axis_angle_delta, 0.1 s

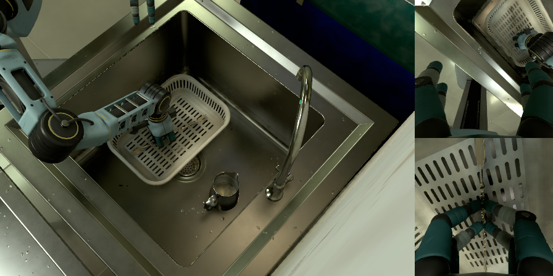R 422 -277 23, 2 -5 -100, -46 89 -5, 0, tips 19 -10 130, 19 7 129, -19 7 129, -19 -9 129. L 404 -80 402, 0 0 -100, 0 -100 0, 112, tips 19 66 131, 19 -66 131, -19 -66 131, -19 66 131. Camera 516 -862 1263, 3 42 -91, 100 -3 2

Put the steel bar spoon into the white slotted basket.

right position: 0.1 0.1 -0.2; gripper: 0.0; thumb: 0.0 0.5 -0.2; index: 0.0 -0.8 -0.4; middle: 0.0 -1.1 -0.6; ring: 0.0 1.2 -0.6
